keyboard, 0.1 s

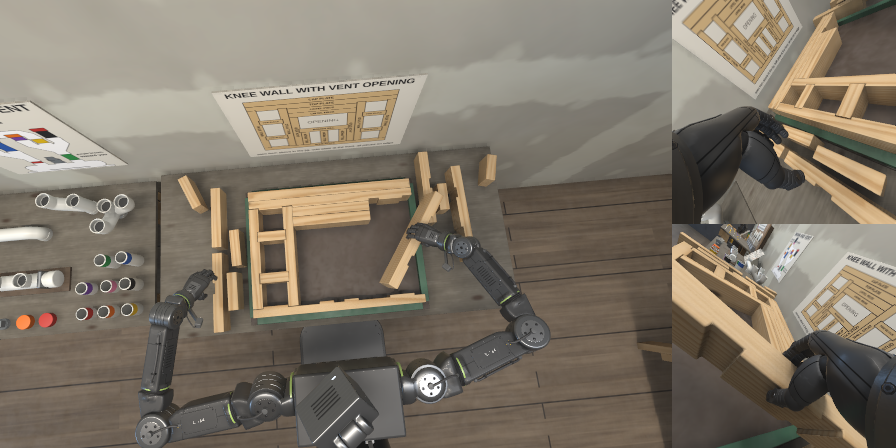R 271 1271 206, -24 97 9, -85 -26 46, 32, tips 11 15 104, 18 59 105, 4 60 106, -10 60 103, -23 59 92. L -423 1211 38, 1 100 0, -40 0 -92, 48, tips 13 -9 104, 18 -70 105, 3 -69 105, -10 -70 102, -23 -72 92. Base. Camera 1460, 0 98 20, 100 0 0

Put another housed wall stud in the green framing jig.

R> a10 r1 s1 q4 j1 x15
